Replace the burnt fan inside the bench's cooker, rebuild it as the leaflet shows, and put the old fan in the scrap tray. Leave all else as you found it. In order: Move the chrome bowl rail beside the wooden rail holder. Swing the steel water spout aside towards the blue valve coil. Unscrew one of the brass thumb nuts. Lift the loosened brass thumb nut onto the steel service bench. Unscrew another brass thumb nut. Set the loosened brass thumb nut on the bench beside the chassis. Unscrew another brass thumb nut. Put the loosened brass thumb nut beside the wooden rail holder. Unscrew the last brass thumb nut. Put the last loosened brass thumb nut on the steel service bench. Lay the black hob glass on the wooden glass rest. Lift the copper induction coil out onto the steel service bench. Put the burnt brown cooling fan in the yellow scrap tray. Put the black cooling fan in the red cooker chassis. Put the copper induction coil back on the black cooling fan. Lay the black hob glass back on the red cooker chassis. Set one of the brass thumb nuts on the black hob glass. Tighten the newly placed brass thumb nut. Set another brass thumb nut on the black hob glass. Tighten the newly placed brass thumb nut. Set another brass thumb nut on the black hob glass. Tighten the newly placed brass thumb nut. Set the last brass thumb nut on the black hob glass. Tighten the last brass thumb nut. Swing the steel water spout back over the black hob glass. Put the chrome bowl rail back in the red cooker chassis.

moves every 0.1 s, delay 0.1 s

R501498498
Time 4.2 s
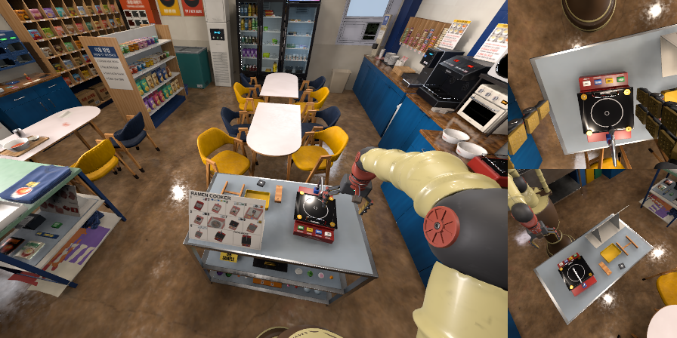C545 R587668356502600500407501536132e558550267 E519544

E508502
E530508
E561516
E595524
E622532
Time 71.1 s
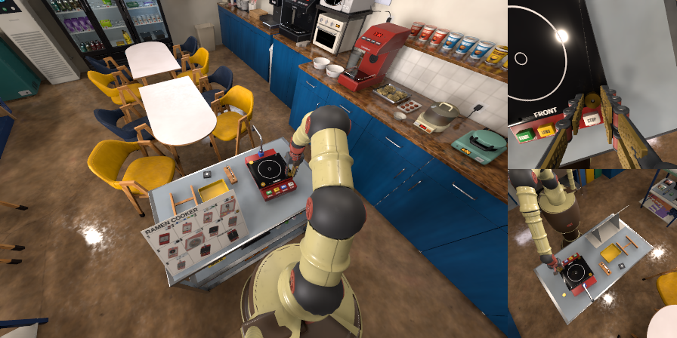C554 R550732412498600499599502515025e543583341 E481553

hold
hold
hold
R500498499
hold
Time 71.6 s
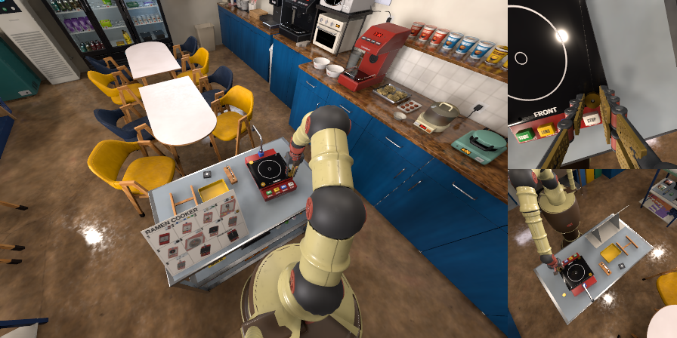C554 R550732412498600499599502515024e544583341 E481553

hold
R499498499500476500500
R499498499500451500500
R500498499501442500500
R500498499501442500500
R500498500500441500500
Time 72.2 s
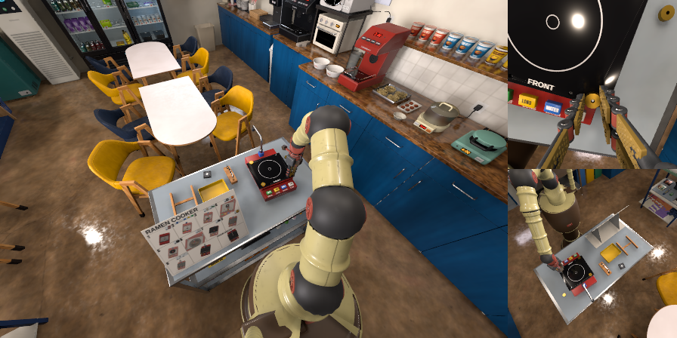C554 R549732411499600498558502581024e544583341 E481553

R500498500500441500500
R500498500501442500500
R500498500501442500500
R500498501501441500500
R500498501500441500500
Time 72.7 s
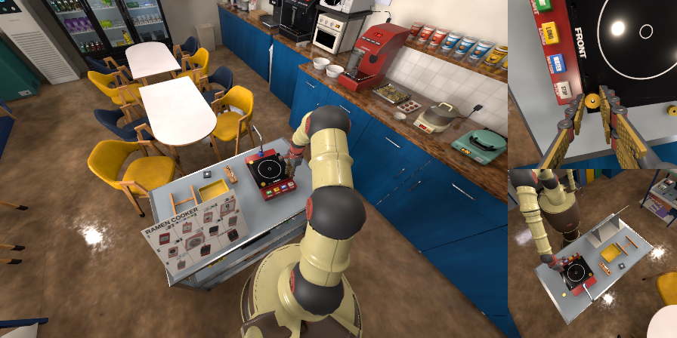C554 R549732410501600498453502588024e543583342 E481553

R499498501500442500500
R499498501501442500500
R499498501501441500500
R499498501501441501500
R499498501501442501500
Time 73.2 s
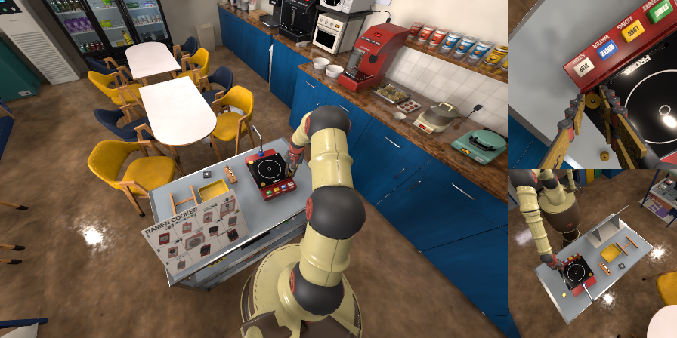C554 R550732410502600500400502497024e543583342 E481553

R498498501501442500500
R498498500501441500500
R498498500500441500500
R498498500500442500500
R498498500500442501500
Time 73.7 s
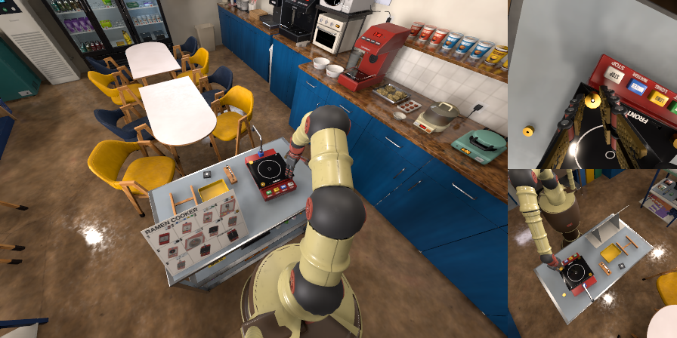C554 R551732410501600501458501409024e543583342 E481553

R498498499500441501500
R498498498500441501500
R497498498500442500500
R498498498500442500500
R498498498500441501500
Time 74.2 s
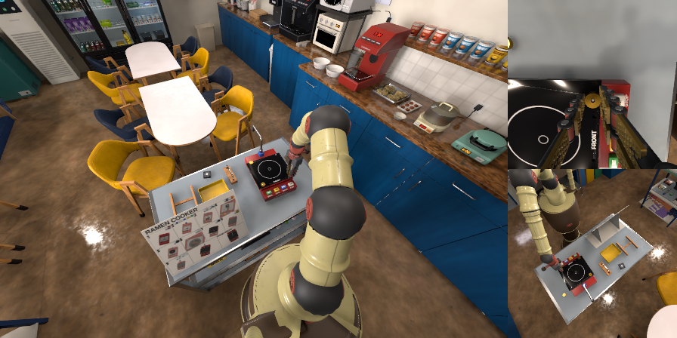C554 R551732411499600501562501422024e543583341 E481553

R498498498500445501514
R498498498500466500509
hold
hold
R500499498500500501500
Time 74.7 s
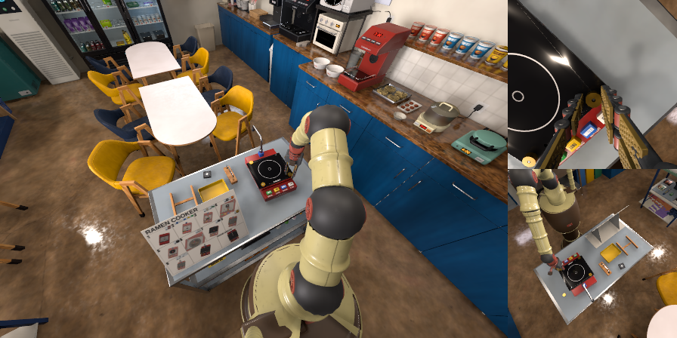C554 R550731411499600500593501463033e543583341 E481553

Re500508497
R500498499500504500500
R499498499500524500500
R499499499500546500500
R500499499500556500500
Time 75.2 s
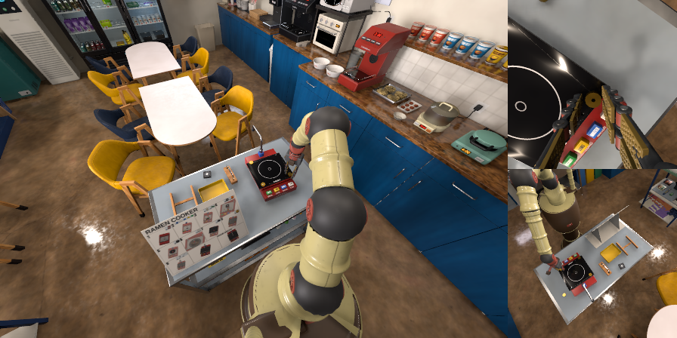C554 R551732411498600500574501433033e543584341 E481553

R500498499500558500500
R500498498500558499500
R499498499500557499500
R499498499500557500500
R499498499500558500500
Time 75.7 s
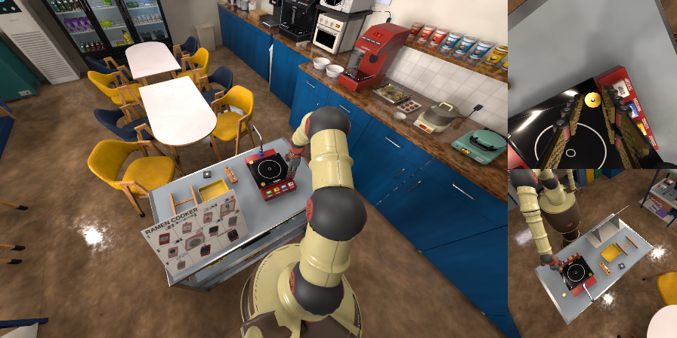C554 R551732410500600501475501403033e543584341 E481553

R500498499500558500500
R500498499500557500500
R500498498500557500500
R499498498500554500482
R499498498500534500500
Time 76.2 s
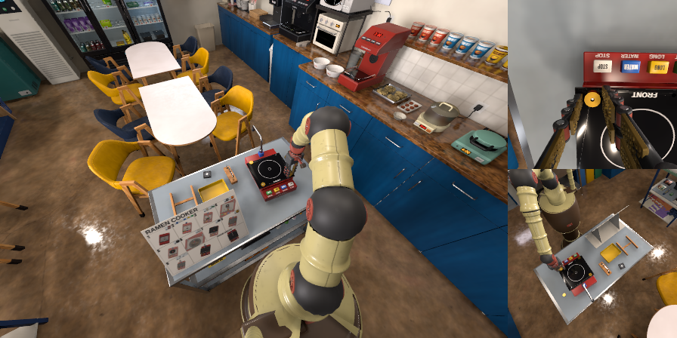C554 R550732410501600501403501475033e543583341 E481553

hold
hold
hold
hold
hold
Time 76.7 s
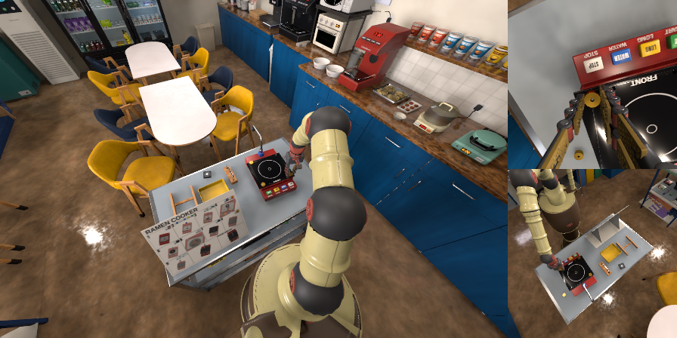C554 R550732410501600500401501485025e543583341 E481553

hold
hold
hold
R499498498500496500500
R499498499500476500500
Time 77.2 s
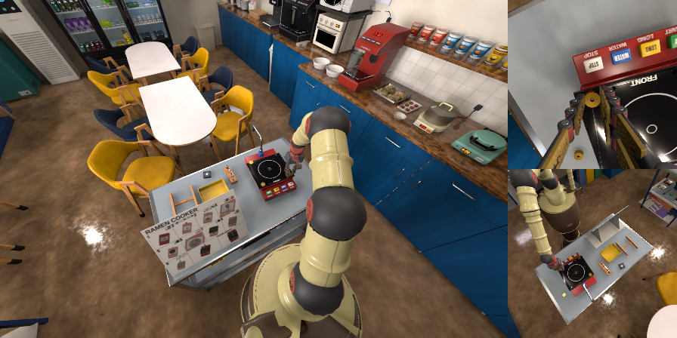C554 R550732409501600500402501482024e543583341 E481553

R499498499500455500500
R499498499500445500500
R499498499500443500500
R500498499501442500500
R500497499501442500500
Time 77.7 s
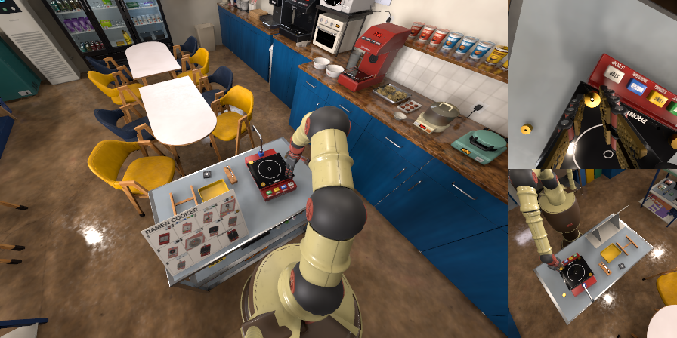C554 R551732410500600501460501408024e543583341 E481553

R499497500500442500500
R499497500500442500500
R499497500501443500500
R499498500501443500500
R499498500501442500500
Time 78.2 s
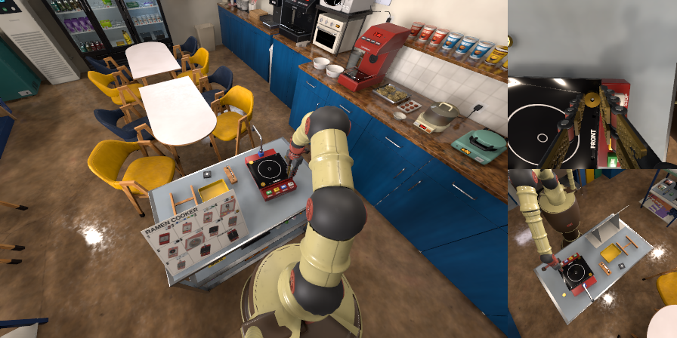C554 R551732411499600500563501422024e543583341 E481553

R499497500500446500500
R499495500500467500500
R499493500501488500500
R499493500
hold
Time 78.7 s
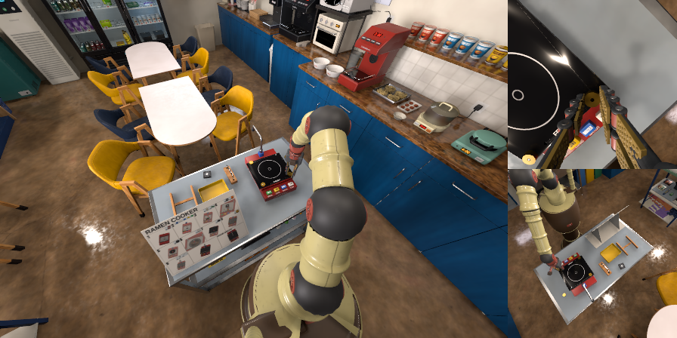C554 R550730411499600500593501464024e543582340 E481553

hold
hold
R501492500501504500500
R503488501501508500500
R508490502501519500500
R513496501500530500500
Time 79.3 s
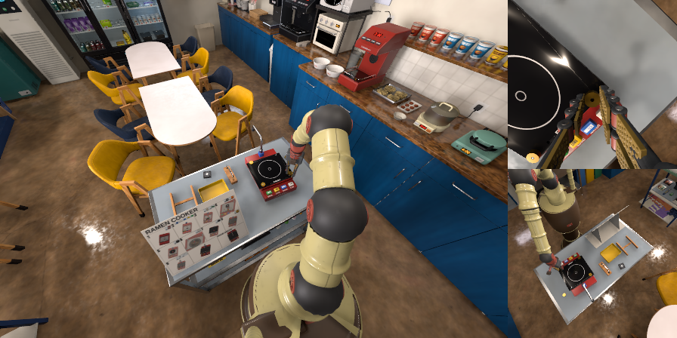C554 R552727412499600501590501456024e544581339 E481553

R518500501500540500500
R520499502500547500500
R520499503500550500500
R520500503500550500500
R519502502500550499500
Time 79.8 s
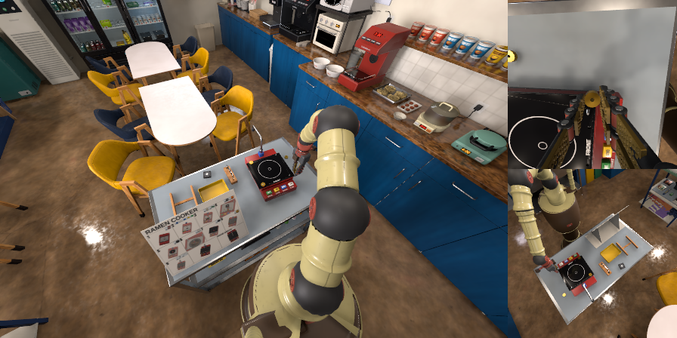C554 R562728413499600501529501404024e550583341 E481553

R518503502500550499500
R517504502501551499500
R515507501501551499500
R511510501500550500500
R507513501500550500500
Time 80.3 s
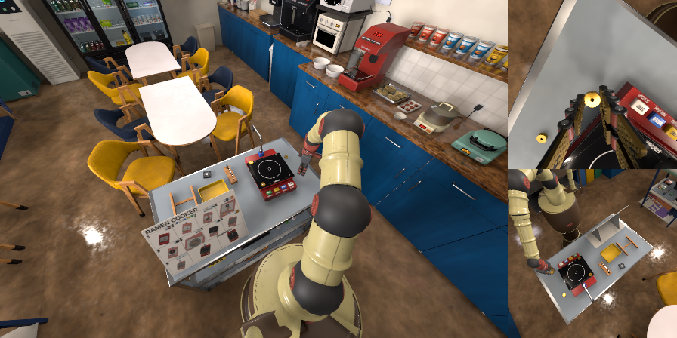C554 R571732414501600501438502422024e554588343 E481553

R503517500500550500500
R500520498501549499500
R500522497501542499500
R500521498501532500500
R499521498500519500500
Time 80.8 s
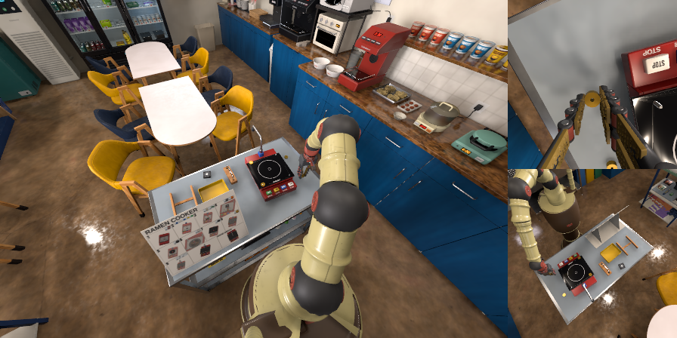C554 R572743414502600500400502496024e556596347 E481553

R498519499500508500500
R498512500
R499505499501501500520
R500501498
R500500498
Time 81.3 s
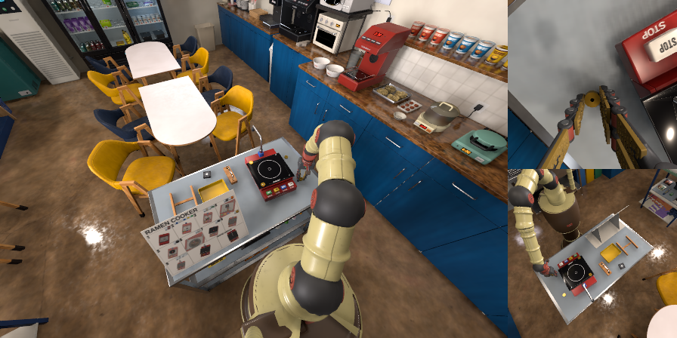C554 R571751414502600500400502509024e556601348 E481553

R500499499
hold
hold
hold
hold
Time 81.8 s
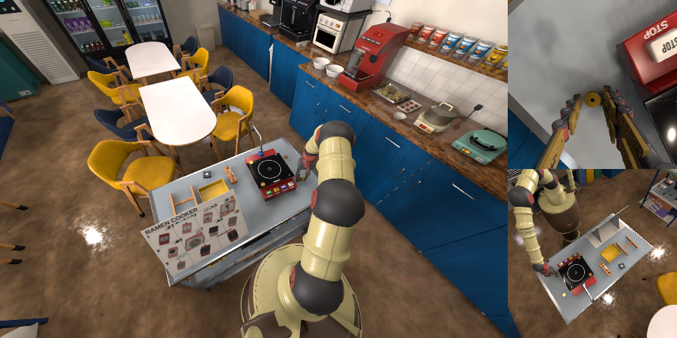C554 R572752414502600500400502509044e556601349 E481553

hold
Re500509500
hold
hold
R500486498500502500500
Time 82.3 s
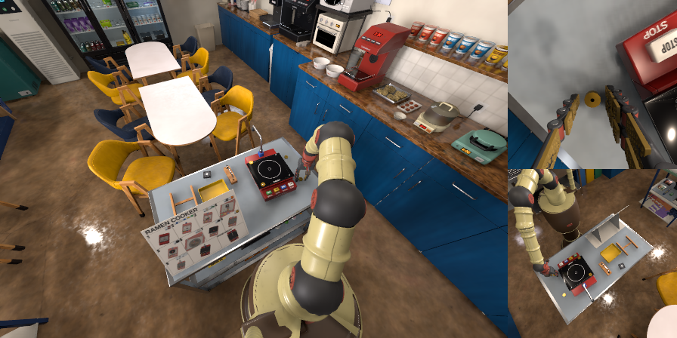C554 R572752414502600500400502509044e556602348 E481553

R500472498500507500500
R500459499500518500500
R497454498500529500500
R488454502500537500500
R476459505500542500500
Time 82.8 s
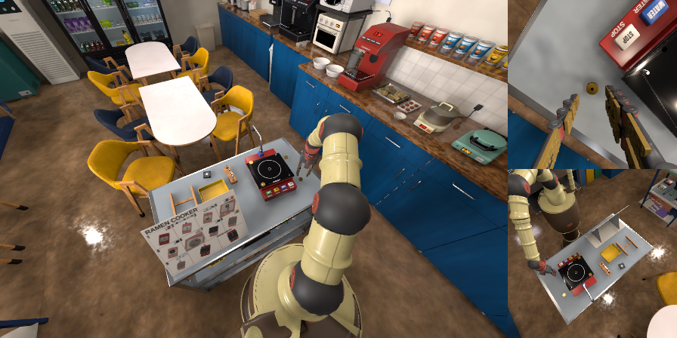C554 R569732415502600500412501548044e553587342 E481553

R464471508499543500500
R455483510499542501500
R451492511500540501500
R450496510500537500500
R449498510500536500500
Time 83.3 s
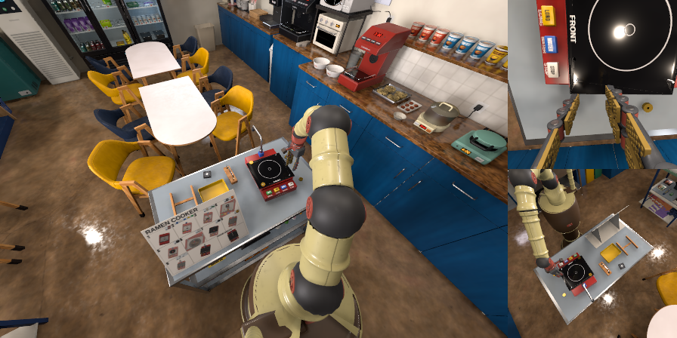C554 R546723421501600499470502595044e541583342 E481553

R448499511500536501500
R448497511500536501500
R449495510501535501500
R449496509501535500500
R448498508500536500500
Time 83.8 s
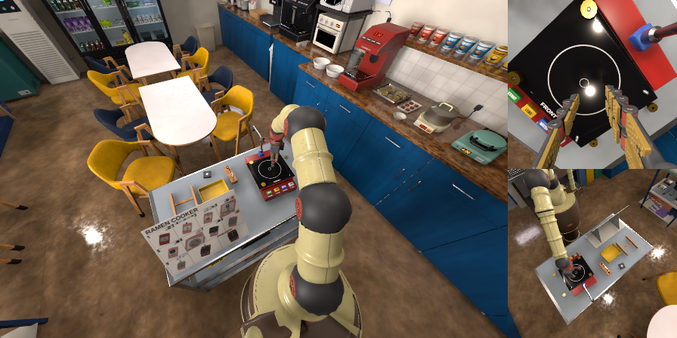C554 R518723428500600498536502593044e527587345 E481553

R449498509500536501500
R451497510501535501500
R454499511501533501500
R458502511501530501500
R472510507500520500500
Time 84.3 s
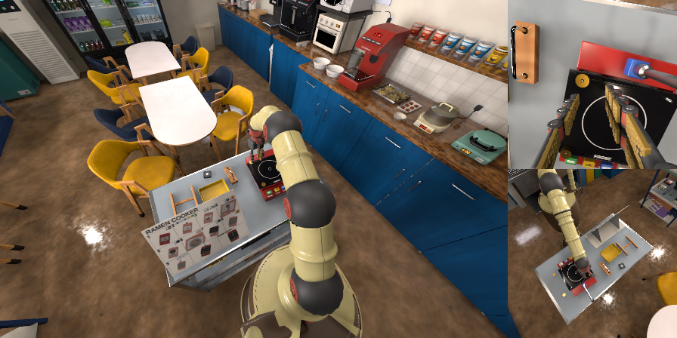C554 R493723434499600498585501553044e514594348 E481553

R486516504501510500471
R497519499501504501500
R502516498
R502508498
R501501499
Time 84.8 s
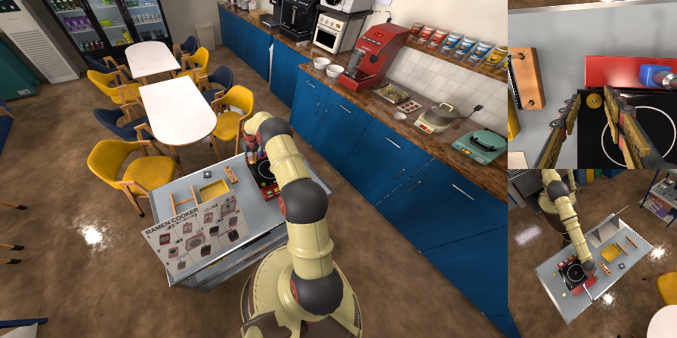C554 R490732435499600499589501545033e511600351 E481553

R501498499500500500500
hold
hold
hold
R498498498500475500500
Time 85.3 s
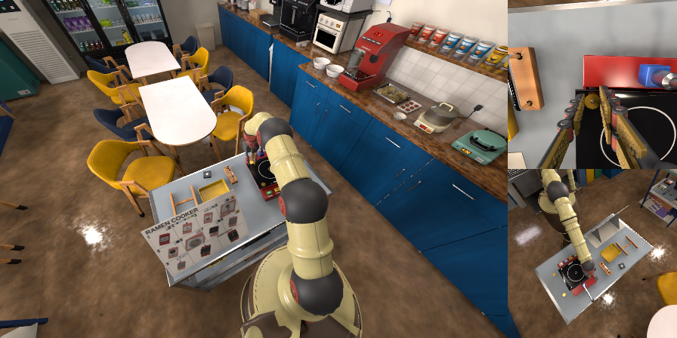C554 R490732435499600499589501545025e511600351 E481553

R498498497500450500500
R498498497500441500500
R499498497500441500500
R499498497500441500500
R499498497499440500500
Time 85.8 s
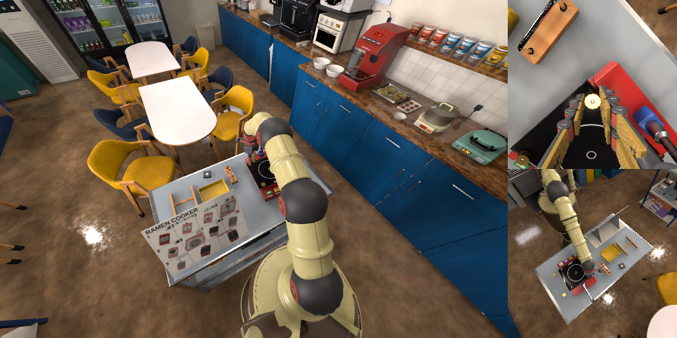C554 R489732434501600499509501600025e511600350 E481553

R499498497499440500500
R500498496499440501500
R500498496499440501500
R500497496500441500500
R501497496500441500500
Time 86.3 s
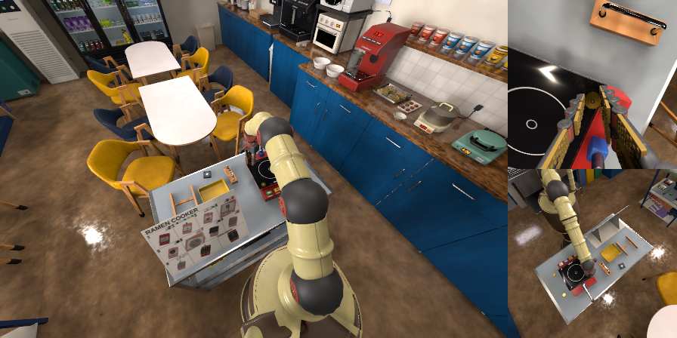C554 R490732432502600500414501552025e511599350 E481553

R501497496499440500500
R501497496499440500500
R502497497499440500500
R502497497499440499500
R502497497500440499500
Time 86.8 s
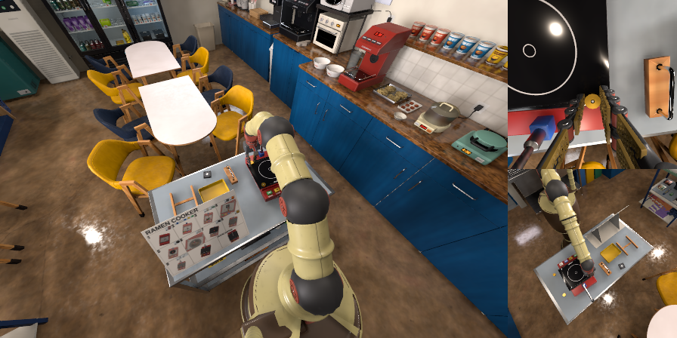C554 R491732432501600502416501445025e512599350 E481553

R501497498500441500500
R501498498499441499500
R501498498500440499500
R501497499500440500500
R501497499500440500500
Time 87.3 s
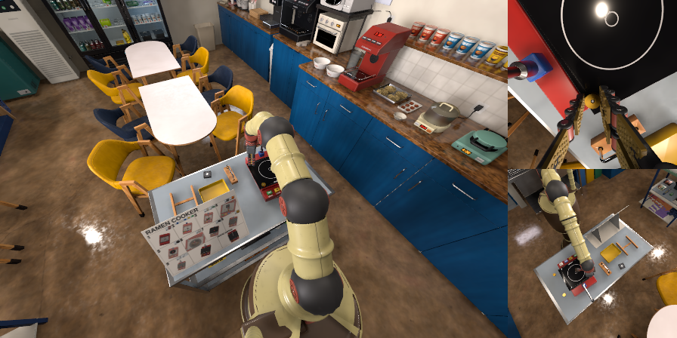C554 R492732433499600502512502401025e512599350 E481553

R501497499500440499500
R501497499500440499500
R501497499500440500500
R501497499500440500500
R501497499500445500515
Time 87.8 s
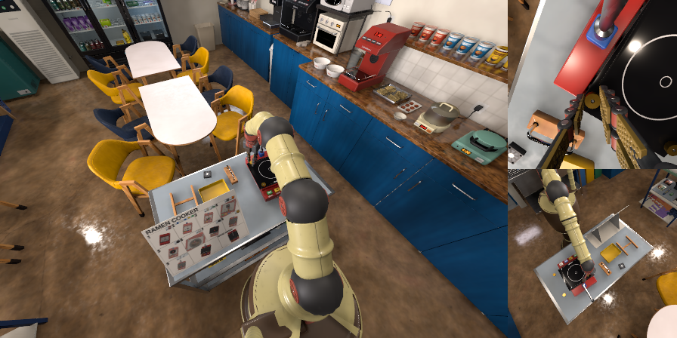C554 R492732435498600500594502467025e512599351 E481553

R501498499500465500508
R501498499500487500500
hold
hold
hold
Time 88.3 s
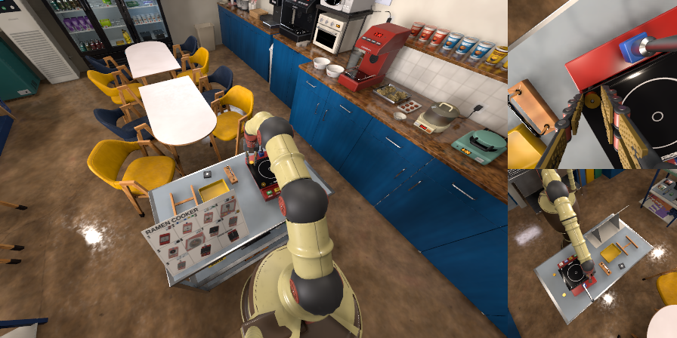C554 R491732435498600499600502497033e512600351 E481553

R501498499500504500510
R501498499500524500500
R502498498500546500500
R502498498500557500500
R501498498500559500500
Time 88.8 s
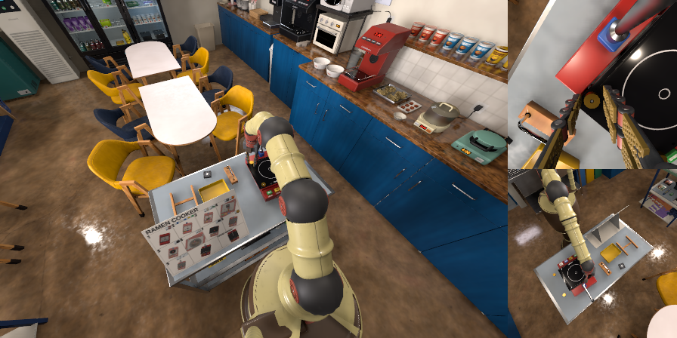C554 R492732434498600500582501443043e512599351 E481553

R501498497500558500500
R501498497500558500500
R501498497500559500500
R501498498500559500500
R500498498500558500500
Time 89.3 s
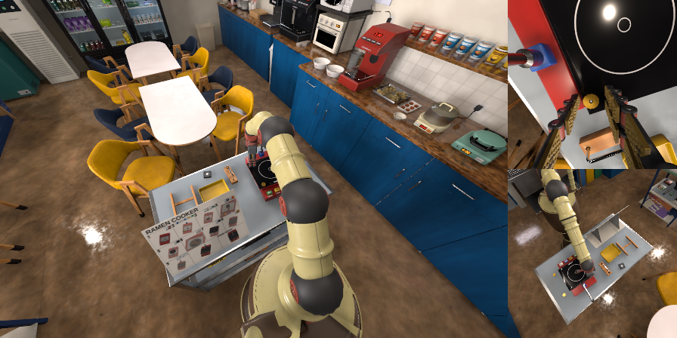C554 R492732433499600502485501401043e512599351 E481553

R500499498500558500500
R500499498500558500500
R500498499500558500500
R500497499500559500500
R500498499500559500500
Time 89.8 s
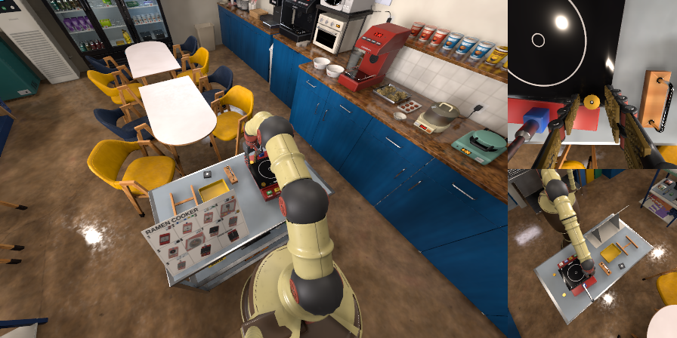C554 R491732432501600501405502469043e512598351 E481553

R500498499500558500500
R500498500500558500500
R500498500500558500500
R501499500500558501500
R501499499500559501500
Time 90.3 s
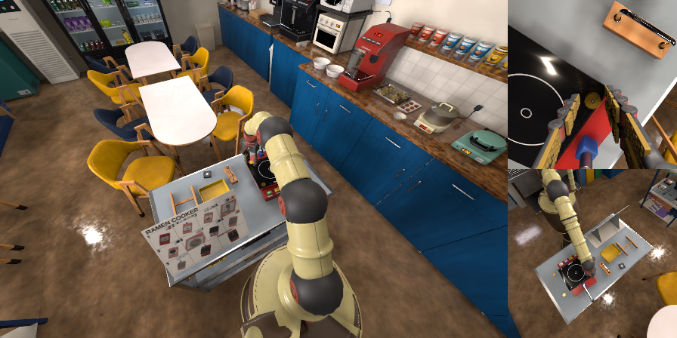C554 R490732433501600499429502571043e512599351 E481553

R501498499500559500500
R501498499500558500500
R501498499500558500500
R501498499500559500500
R501498499500559500472
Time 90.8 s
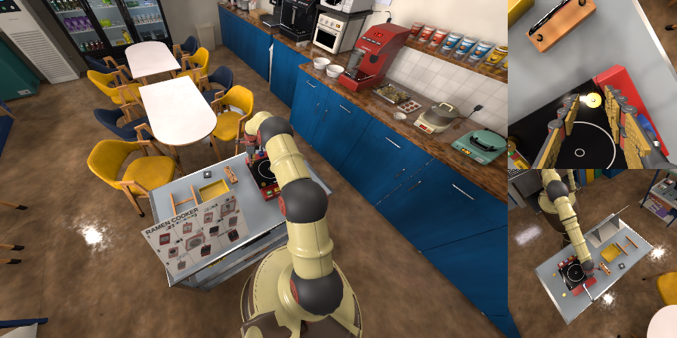C554 R490732434500600498532502595043e512599351 E481553

R501499499500558500500
R501499498501554500500
R501498499501534500500
hold
Re498513502
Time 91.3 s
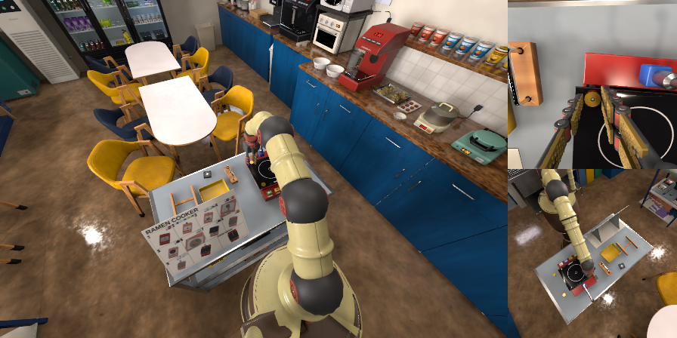C554 R491732434499600499588502548026e512599351 E481553

hold
R500498499500500500500
hold
hold
R500498498500475500500
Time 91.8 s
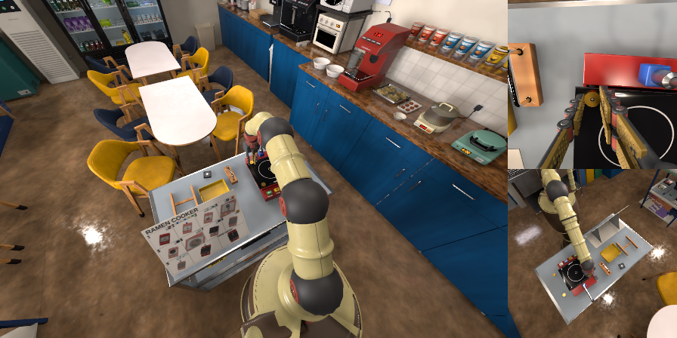C554 R491732434499600499588501548025e512599351 E481553

R500498498500451500500
R500498498500442500500
R499498498500441500500
R499498498500441500500
R499498498500441500500
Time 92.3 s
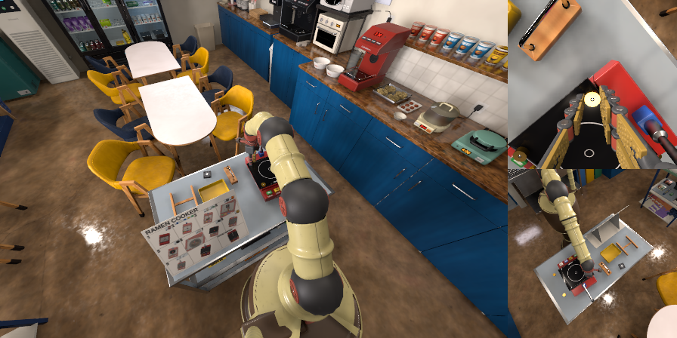C554 R490732434501600499505501600025e511599350 E481553

R500498498500441500500
R500498497500441500500
R500498497499441500500
R500498497499441500500
R500498496499441500500
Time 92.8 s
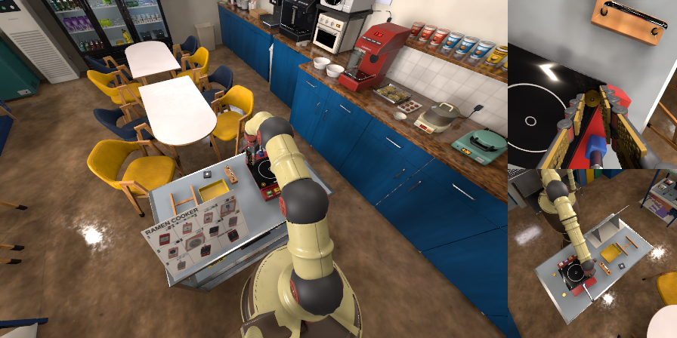C554 R490732433502600500413501549025e512599350 E481553

R500498496499441500500
R500498496499441500500
R500498496499441500500
R500498496499441500500
R501498496500441500500
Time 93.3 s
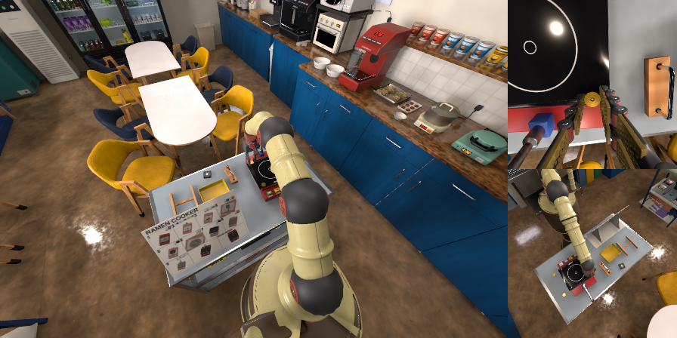C554 R491732432501600501417501444025e512599350 E481553

R501498496500441500500
R501498497500441499500
R501498497500441499500
R502498497500441499500
R502498497500441500500
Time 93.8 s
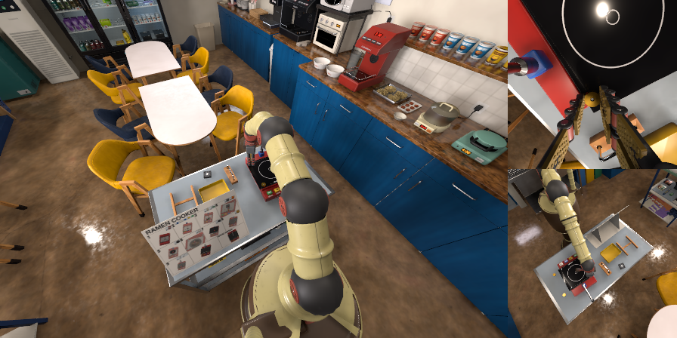C554 R491732433499600502513502401025e512599350 E481553

R502498497500441500500
R501498498500441500500
R501498498500441500500
R501497498500441500500
R501497498500446500515
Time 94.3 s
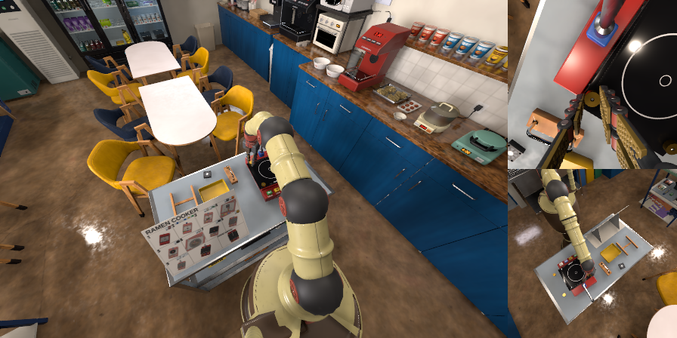C554 R491732434498600500595502468025e512599350 E481553

R501497498500466500508
hold
hold
hold
hold
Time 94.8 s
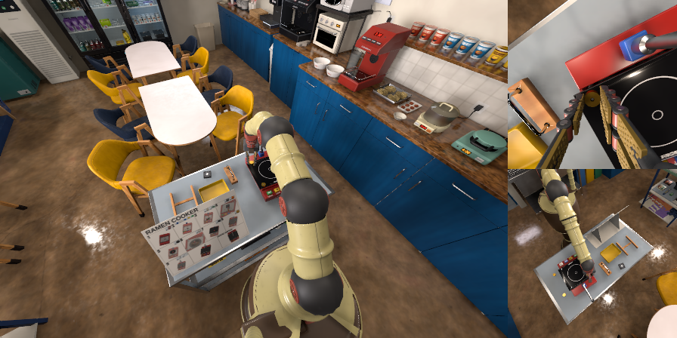C554 R491731434498600499600502497032e512599350 E481553

R500499499500504500511
R500499500500524500500
R500499500500546500500
R501499499500557500500
R502498498500559500500
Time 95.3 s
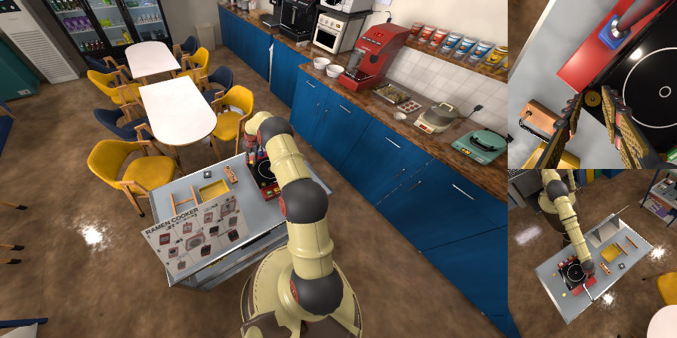C554 R491732434498600500582502443038e512599351 E481553

R502498498500559500500
R501498499500558500500
R500499499500558499500
R500498500500558499500
R500498500500559500500
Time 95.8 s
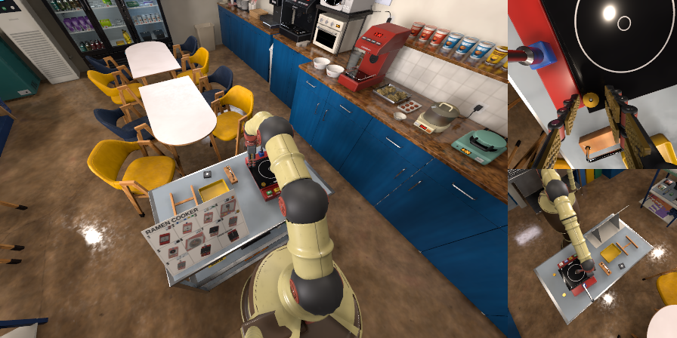C554 R491732433500600501486501401043e511599351 E481553

R501498499500559500500
R501498498500558500500
R501498498500558500500
R501498499500558500500
R501499499500558500500
